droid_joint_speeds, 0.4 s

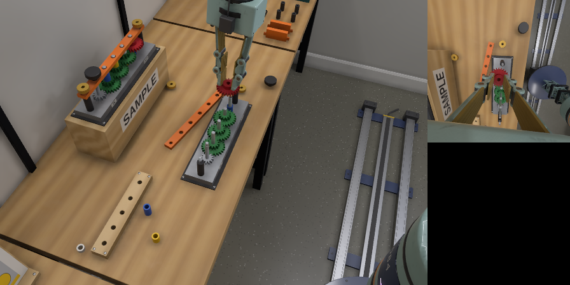R joints 31 36 115 11 30 55, 626 -324 143, 3 9 -100, -99 10 -2, 28. Torso joints 155. Camera 379 448 878, 22 -58 -78, -94 -35 0

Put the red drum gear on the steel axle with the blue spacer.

[0.00, 0.02, 0.08, 0.05, -0.10, -0.08, 1.00, 0.000]
